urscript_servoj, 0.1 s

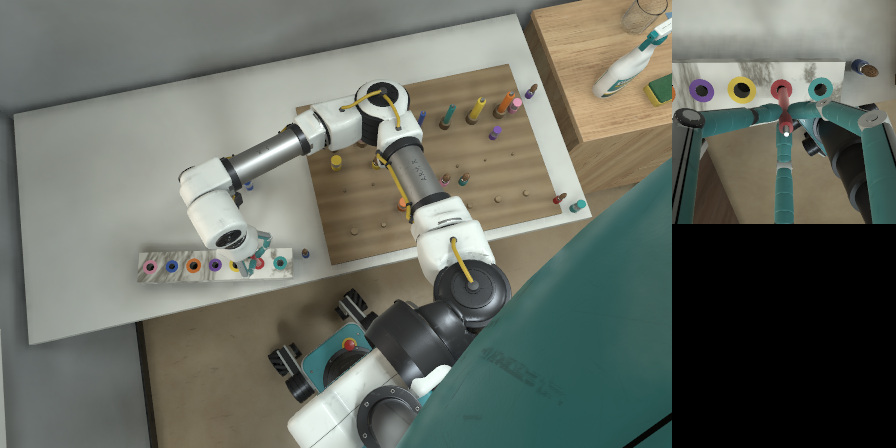R joints 76 24 -82 110 -101 98 60, 375 16 120, -3 -2 -100, -92 -40 4, 6, tips 0 -8 198, 9 5 199, -8 5 199. Torso joints 383. Base. Camera 91 1 1212, 20 -16 -97, -62 -79 0
servoj([1.3188, 0.4243, -1.4272, 1.9191, -1.7675, 1.7061, 1.0549])
rq_move(247)
set_thumb([0.000, -0.008, 0.198])
set_index([0.009, 0.005, 0.199])
set_middle([-0.008, 0.005, 0.199])
set_torso([0.383])
set_base([0.000, 0.000, 0.0000])

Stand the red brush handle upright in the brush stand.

servoj([1.3202, 0.4206, -1.4267, 1.9091, -1.7679, 1.7052, 1.0487])
rq_move(226)
set_thumb([0.000, 0.009, 0.192])
set_index([-0.019, -0.008, 0.186])
set_middle([0.018, -0.009, 0.186])
set_base([0.000, 0.000, 0.0004])
